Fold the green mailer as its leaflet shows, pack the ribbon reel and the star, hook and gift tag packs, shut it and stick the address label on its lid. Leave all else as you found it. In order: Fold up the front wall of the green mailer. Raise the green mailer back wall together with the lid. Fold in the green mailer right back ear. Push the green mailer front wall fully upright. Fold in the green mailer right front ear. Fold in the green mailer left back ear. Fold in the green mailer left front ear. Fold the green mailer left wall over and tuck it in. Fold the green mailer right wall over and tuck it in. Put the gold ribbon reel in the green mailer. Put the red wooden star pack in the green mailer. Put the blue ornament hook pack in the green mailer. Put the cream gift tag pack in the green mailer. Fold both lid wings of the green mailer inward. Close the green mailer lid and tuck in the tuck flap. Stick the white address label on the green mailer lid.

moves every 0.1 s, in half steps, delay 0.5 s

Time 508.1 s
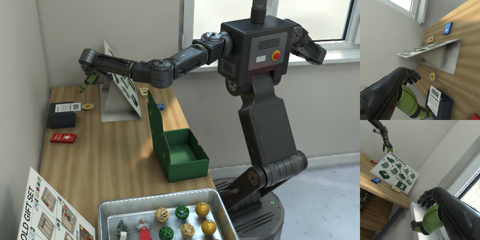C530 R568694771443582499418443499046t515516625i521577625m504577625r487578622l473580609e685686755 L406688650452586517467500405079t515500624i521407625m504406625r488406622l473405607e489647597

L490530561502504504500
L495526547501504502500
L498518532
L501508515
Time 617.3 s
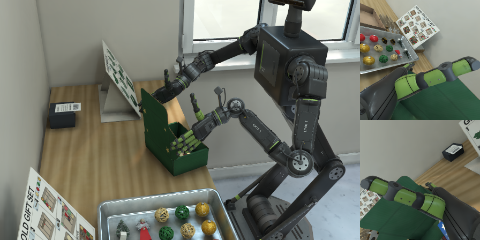C530 R489688606492532406405528517096t622502532i526641599m506640614r482644598l462624584e538685718 L507689569415533540532473591096t622499532i526359599m506358613r482355598l462377585e611701534

Rl497499500 L502498508
Rl499501499
Rl503502499
Rl504502499
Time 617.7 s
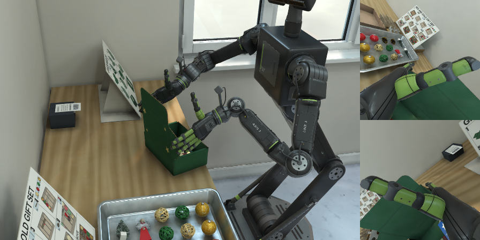C530 R489688606492532406405527518096t622502532i526641599m506641613r482644598l460623585e538685718 L507689570414533540532473591096t622499532i526359599m506358612r482355598l462377585e611702535

hold
Rl503499501 L503498505
L502498508
Rl501498502 L503498510
Rl499498501 L504498512
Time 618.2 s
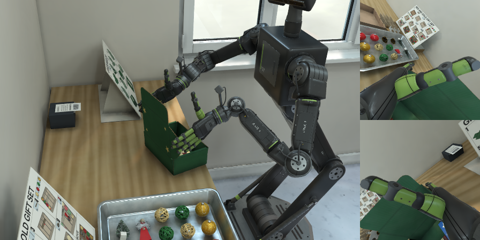C530 R489688606492532406405527518096t622502532i526641599m506641613r482644598l457622585e538685718 L507689571414533540532473591096t622499532i526359599m506357612r482355598l462377585e611703536

Rl497499501 L504498512
Rl496500500 L504498512
Rl496500500 L505498511
Rl497501499 L505498511
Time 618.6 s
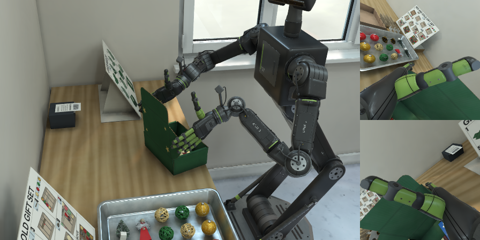C530 R489688606492532406405527518096t622502532i526641599m506642613r482644598l462623585e538685718 L507689572414533540532473591096t622499532i526359599m506357612r482355598l462377585e611703536

Rl500502498
Rl502502498
Rl505501499
Rl507500500
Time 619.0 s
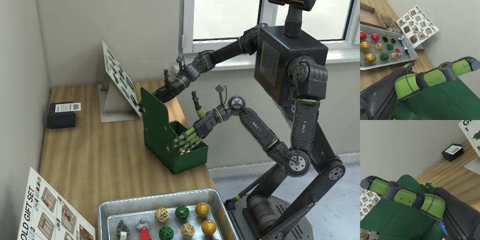C530 R489688606491532406405527518096t622502532i526641599m506643612r482644598l460622586e538685718 L508689573414533540532473591096t622499532i526359599m506356611r482355598l462377585e610704537

Rl504499501
Rr500501499l500499501 L499498507
L498498510
Rr500501499 L499498512
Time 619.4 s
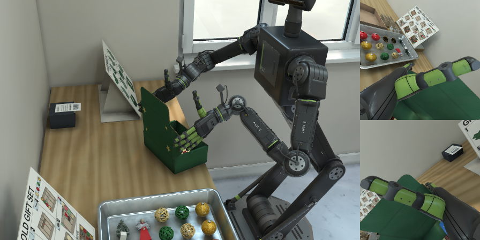C530 R489688606491532406406527518096t622502532i526641599m506643611r482644598l459624584e538685718 L509689574414533540532473591096t622499532i526359599m506356611r482355598l462377585e610704538

Rl499500500 L499496512
Rr500500501 L499496512
Rr501499501 L499498512
Rr501498502 L499498512
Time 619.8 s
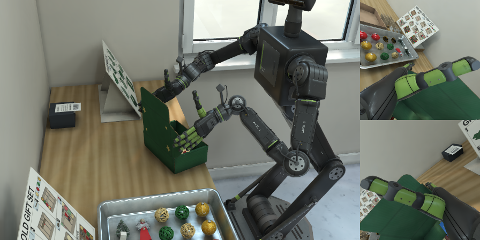C530 R489688606491532406406527518096t622502532i526641599m506644611r482645597l463623585e538685718 L509689574414533539532473591096t622499532i526359599m506356611r482355598l462377585e610704538

L498498510r499495493
Rr500498501 L498498510
Rr499499500 Lr500495493
Rr498500499 Lr500499498
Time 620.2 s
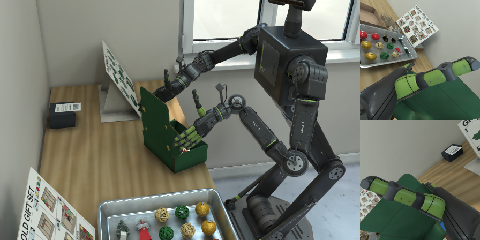C530 R489688607491533406406527518096t622502532i526641599m506645610r482646597l462623585e538685718 L508689576414533539532473591096t622499532i526359599m505355610r482355597l462377585e609705539

Ri499499502r499502499 Lr500501502
Ri499498503 Lr500502503
Rr501501500 L499498507
Ri499495505 L498498510r500502502
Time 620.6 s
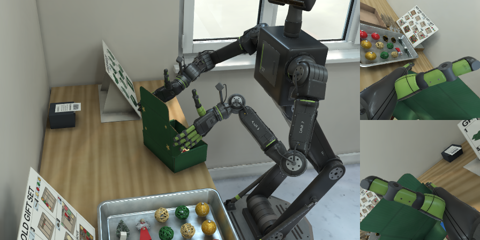C530 R489688607491533406406527519096t622502532i526642599m506646609r483643599l462623585e538685718 L508689576414533539531474591096t622499532i526359599m505354609r482351593l462377585e609705540

Ri500498502 L499498512e491500500
Ri501501499 L500498513r500502502
Ri501501498 L501498515
Ri501502497 L499498516
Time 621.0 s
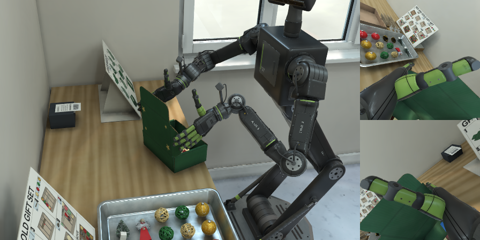C530 R489688607491533406406527519096t622502532i526643598m506646609r482645597l462623585e538685718 L508689576414533539531474591096t622499532i526359599m505354609r482352594l462377585e608705540

Ri501502496r500500499 L499498516
Ri501499500r499502497 L501498515
Ri500498503r499502496
Ri499497504r500501499l499500501
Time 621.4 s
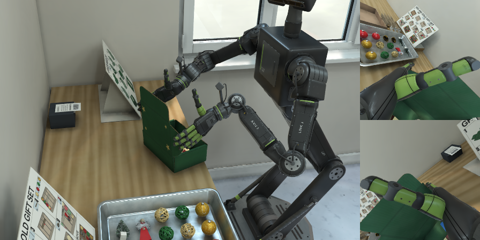C530 R489688607490533406406527519096t622502532i526642599m506646609r482645598l462623585e538685718 L508689577414533539531474591096t622499532i526359599m505353608r482355597l462377585e608705540

Rr500499502l498499502
Ri498496505
Ri498495506l498498501
Ri498494507l497503496
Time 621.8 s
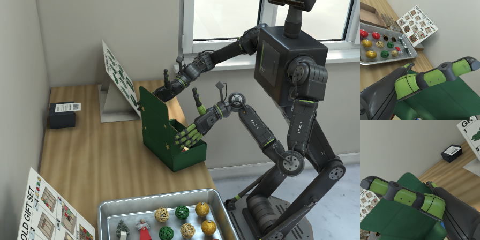C530 R489688607490533406406527519096t622502532i527643596m506648607r482646596l462623584e538685718 L509689579414533539531474591096t622499532i526359599m505353608r482355597l462377585e607706541

Ri498492508
R509498491i498492508l499504495
Ri499492508l501503496
Rl503501500
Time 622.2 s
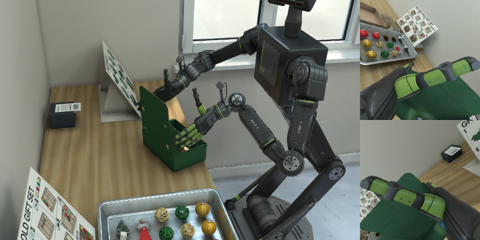C530 R489688607490533406406527519096t622502532i526643598m505648607r482646597l460623586e538685718 L509689579414533539531474591096t622499532i526359599m505353608r482355597l462377585e607706542

Ri500493506l503499502
Ri500495504 L498498510
Ri500497502l501498503 L499498512
Ri500498502l500499501 L500498513
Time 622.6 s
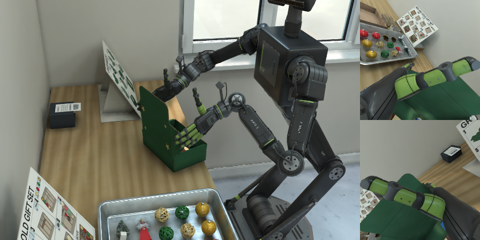C530 R488688607490533406406527520096t622502532i526641600m505646609r482645597l458625583e538685718 L509689579414533539531474591096t622499532i526359599m505353608r482355597l462377585e607706542

Ri500499501l498502497 L501498515
Ri500500501l496503495 L501498515
Ri500498503l496503495 L501498515
Ri500496505l497503494 L503498514
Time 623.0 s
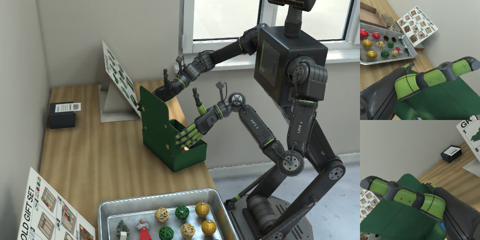C530 R488688607490533406406527520096t622502532i526640600m505646609r482645597l461625583e538685718 L509689579414533538531474591096t622499532i526359599m505353608r482355597l462377585e607706542

Rl501500500 L503498514
Ri500494507l503499501 L503500514
Ri499494506l503499502 L504498512
Ri499497503l502500500
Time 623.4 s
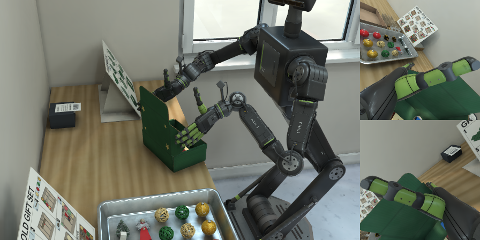C530 R488688607490533406406527519096t622502532i526643598m506647608r482645597l458626581e538685718 L510689580414533538531474591096t622499532i526359599m505353607r482355597l462377585e607707543

Ri499503496
Ri499505493l500502497
Ri499505493l498504494
Ri500501498l497504495
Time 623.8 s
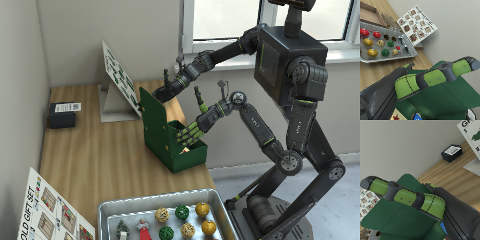C530 R489688607491532406406527519096t622502532i527640601m506644611r482645597l460625583e538685718 L510689583414533539531474591096t622499532i526359599m506356610r482355597l462377585e606707544

Ri501499502l496503495 L498500501
R504498498498502501500r501499500l497502496 L498500501500502500500
R503496496498504501500l502498503 L496498500500504500500
R504496494500506500500r501500499 L495498498500506500500
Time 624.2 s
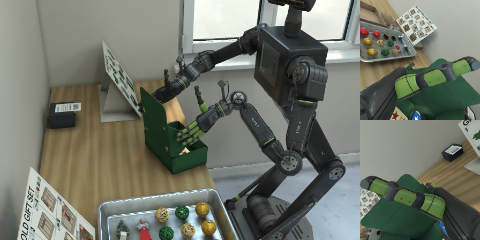C530 R489688606491532406406527518096t622502532i526642598m506643611r482645597l461624584e538685718 L511689583414533540532473591096t622499532i526359599m506357612r482355597l462377585e606708544

R503496492500508500500i500499501r500500499l504499503e496502484 L492498497500506500500
R503496492500508500500r499500500l502503497 L491498500500506500500
R503496492500508500500l500504494 L491498500500508500500
R503496492498508501500r500500501l498503494 L491498500
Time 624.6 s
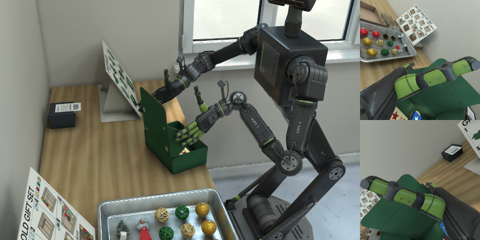C530 R489688606490532406406527519096t622502532i526642598m506643611r482645598l457628578e538685718 L510689583415533540532473591096t622499532i526359599m506357612r482355597l462377585e607708544

R503496492498508501500l497503494 L491498500501506502500
R501496493500508500500l496503494 L492500502501506502500e497490486
R501496493500508500500l496503494 L492500502500506500500
R500496491498508501500l498501498 L492498502502506499500
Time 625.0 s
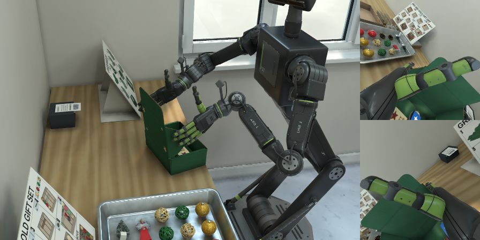C530 R489688605484533407407527525096t622502532i526641599m506644611r482645597l461626581e537686715 L509689583416533543536474590096t622499532i526359599m506357612r482355597l462377585e606706542

R500498491498508501500l503498504 L492496502502508499500
R499498494500508500500l505496507 L494498501
R499498494500510500500r500501500l504496506 L494498501501506502500
R501496493500510500500l502497504 L492498502501506502500
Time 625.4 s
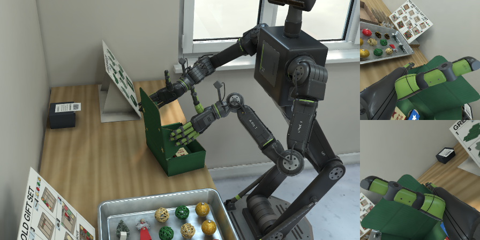C530 R488688604478532408409527531096t622502532i526641599m505643611r482645598l458628577e538688711 L507689582418533546539474588096t622499532i526359599m506358612r482355597l462377585e606705540

R501496493500508500500l501498503 L492498502500506500500
R501498493500508500500 L493498504500506500500
R502498495498508501500r499503496 L493498504500506500500
R502498495498508501500r499503495l499500500 L493498504500506500500
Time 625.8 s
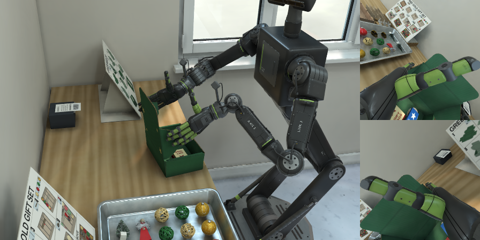C530 R487688602473532409411528537096t622502532i526641599m505643612r483645598l460626581e538690707 L505689583420533550543473586096t622499532i526359599m506358612r482355597l462377585e605703538

R499498494500508500500r500501498l496503495 L493498504501506502500
R499498494500506500500r500497503l495503495 L494498505
Rl495503495
Rr500498503l497503495
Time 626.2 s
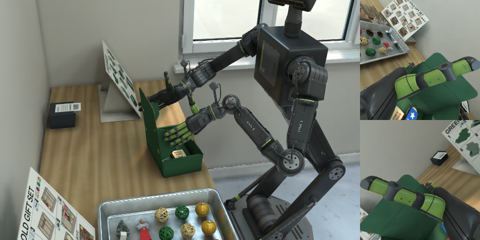C530 R487688601466532412414528543096t622502532i526641599m506643611r482646597l461624584e538691703 L503689582422533553546473585096t622499532i526359599m506356611r482355597l462377585e605702537

Rl500503495
Rl503500501
Rr501499501l505497505
R504498498500500500500l504496506 L501498506500504500500
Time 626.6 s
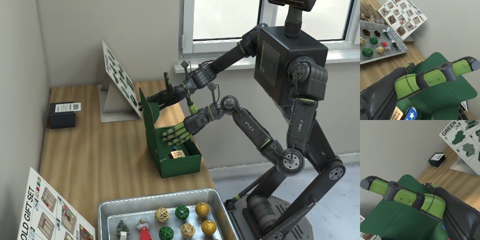C530 R486688600462532413416527547096t622502532i526641599m505644611r482647595l458626581e538692700 L502689582423533554548473584096t622499532i526359599m506355610r482355597l462377585e605702537

R501498497500502500500r501499500l503496505 L501498506500506500500
R500496496498504501500l501498503 L502498508500506500500
R502496495498504501500r500501499l501499502 L504496507503506501500
R502498495500504500500e497496490 L504496509503508501500
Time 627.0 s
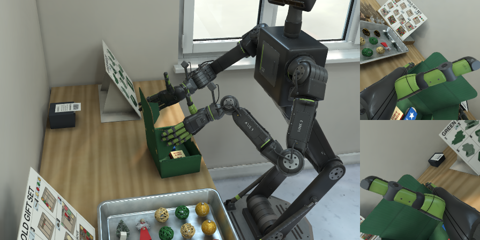C530 R486688600462532413416527547096t622502532i526641599m505644611r482645597l458628578e538692700 L502689582423533554548474584096t622499532i526359599m505355610r482355597l462377585e604702537

R502498495500504500500l500498502 L502498508500508500500
R502496495498504501500l498497503 L502498508500508500500
R502498495498504501500l497498502 L504498509
R502498495l497498501 L504498509501508502500
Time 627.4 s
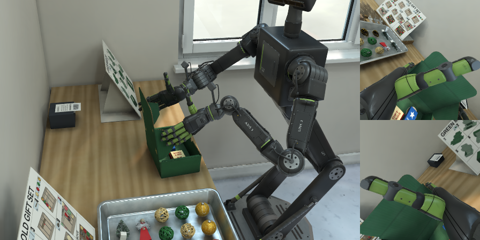C530 R485688600459532414418527550096t622502532i526641599m505644611r483644598l461624584e538693698 L502689583424533556549474583096t622499532i526358599m505354609r482355597l462377585e604701536

R502498495500502500500l497499500 L504496509501508502500
R502498495500502500500l499500499
Rl500501499
R504498498498500501500r499499501l503502499
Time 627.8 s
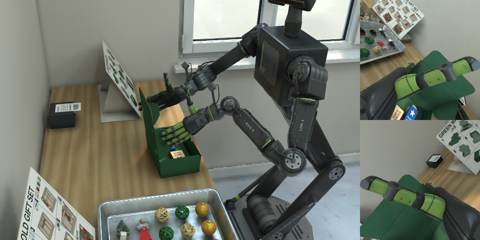C530 R485688599456532416420527553096t622502532i526641599m505644610r483645597l461622586e538692696 L502689583426533559552474581096t622499532i526358599m505353609r482355597l462377585e605700535

Rl503502499 L502498508
R504498498r498499501l503501500
Rr499500500l502499501
R504500500r501500500l501498502 L503500505502504499500
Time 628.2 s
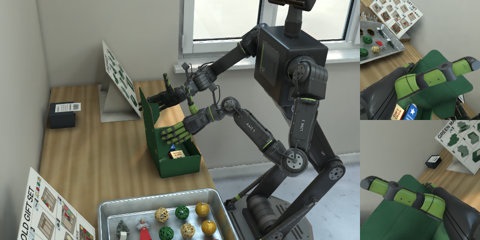C530 R485688599454533417421527555096t622502532i526641599m505645610r483645597l458622585e538693694 L503689584428533561555474580096t622499532i526358599m505353609r482355597l462377585e606699534

R508502503497498504500l499500499 L505504506
R513504504496498506500l498499500 L509504509
R518504504497500508500l497499500e520524504 L511502512501502502500
R518504504497500508500r500501499l500500501 L513502512
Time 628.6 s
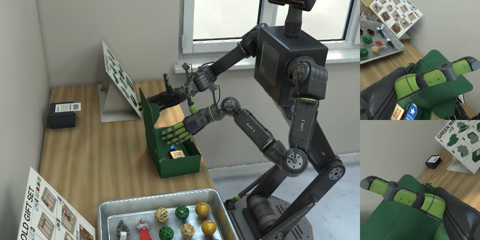C530 R485688599454532417421527555096t622502532i526641599m506644610r481644598l461624584e538693694 L503689584428533561555474580096t622499532i526358599m505353609r482355597l462377585e606699534

R518504504496500506500r499501499l502501500e523524502 L513502509
R520504504495498507500r499501499 L513502509
R520504504495498507500l502499501 L514502511
R520504504496500509500r500500501e520518504 L516502510501502502500
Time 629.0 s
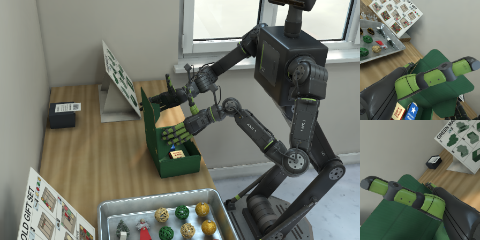C530 R486689599453530417420525554096t622502532i526641599m507644610r483644598l460623585e539694695 L504689584428533561555474579096t622499532i526358599m506353609r482355597l462377585e607700533

R520504504496500509500l499499501e525524501 L516502510
R520504504496498509500r501499501l498498501 L513502509
R520506504497498508500r501500499l498500500e529522503 L513504509500502500500
R518506504497500508500r501502496l500501499 L513504509
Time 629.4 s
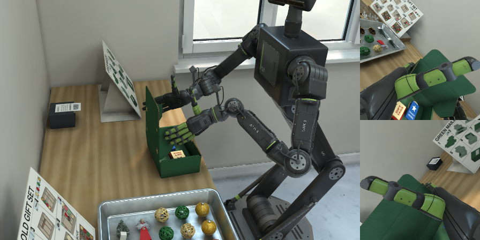C530 R489689600451525416418521554096t622502532i526641599m508644610r482646597l461623585e544699696 L506690585428533561555474579096t622499532i526358599m507353609r482355597l462377585e609700534

R518506504496500509500r500501498l500502499e530524503 L515504508
R518506504496498509500r500500501l501501499e533524503 L514504511
R520506504495498507500 L514506511
R518506504495500507500r500498502l501499501 L514504511501502502500
